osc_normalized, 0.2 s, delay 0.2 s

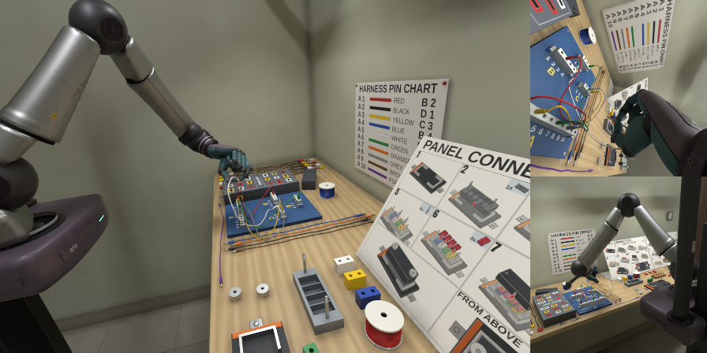R 497 184 146, 6 -68 -73, 97 -13 20, 0, tips 18 37 106, 19 54 108, 6 45 63, -10 43 56, -22 42 51. Base. Camera 482 -495 405, 13 93 -35, 98 -18 -12

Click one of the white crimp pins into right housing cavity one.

[-0.041, 0.035, -0.169, -0.096, 0.093, 0.043, 1.00, 0.000, 0.000, 0.000, 0.000, 0.000, 0.000, 0.000, 0.000, 0.000, 0.000, 0.000, 0.000, 0.000, 0.000, 0.000, 0.000, 0.000, 0.000]
